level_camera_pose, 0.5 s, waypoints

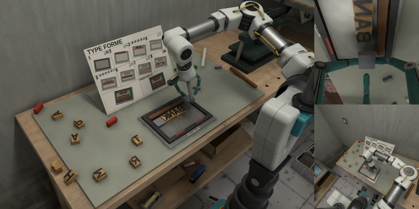R 196 768 917, 28 94 20, -13 -17 98, 41, tips 0 -28 199, 25 15 200, -20 11 199. Base. Camera 854, 4 67 74, 100 -5 0
R549692479528594520487483598041t500500500i500500500m500500500 B500500500

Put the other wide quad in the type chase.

R548695477526594523478483596019t500507499i493492498m505498499
